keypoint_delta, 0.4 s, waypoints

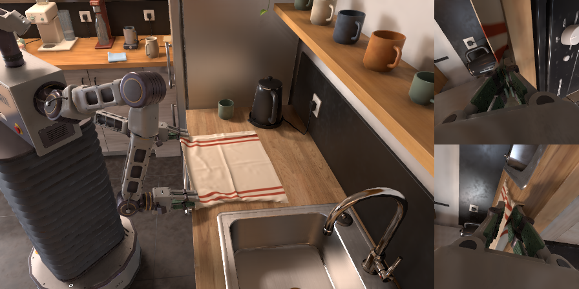R -82 854 779, 95 20 25, -18 98 -11, 18. L -149 873 1216, 95 25 20, -25 97 -5, 2. Camera 898, 1 61 79, 100 -1 0

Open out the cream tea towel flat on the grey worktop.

R508505481499491500502492501 L500500500501496500499504499
